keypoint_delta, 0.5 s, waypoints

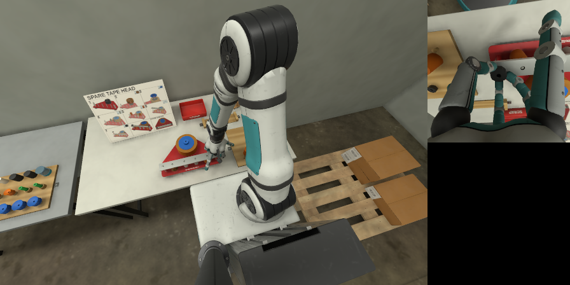R 13 793 378, 0 100 0, -70 0 71, 25, tips 0 -20 145, 100 -32 140, 13 16 146, -12 17 146, -99 -33 141. Base. Head -15 61. Camera 1776, 0 87 49, 100 0 0

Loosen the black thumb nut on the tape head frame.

R501500501499499540505499459t500534475i500500500m478476477r518472477l500500500 B500500500
